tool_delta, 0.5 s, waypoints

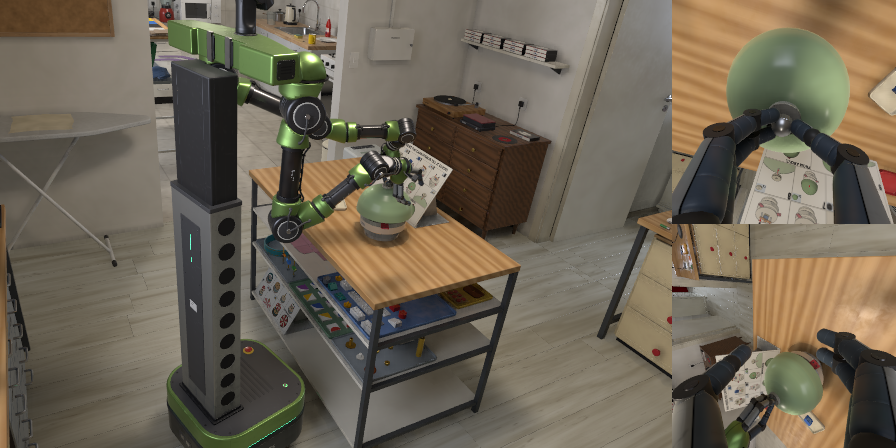R 339 764 1736, 54 78 33, -58 62 -53, 72, tips 0 -45 146, 12 44 147, -12 44 147. L 286 849 2025, 4 100 -5, -62 7 78, 12, tips 0 15 144, 12 -13 145, -12 -15 146. Base. Camera 1093, 4 47 88, 100 -9 0

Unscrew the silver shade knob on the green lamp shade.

R500500501t500500500i500500500m500500500 L497499499500506592507t500503500i500496500m500496500 B500500500
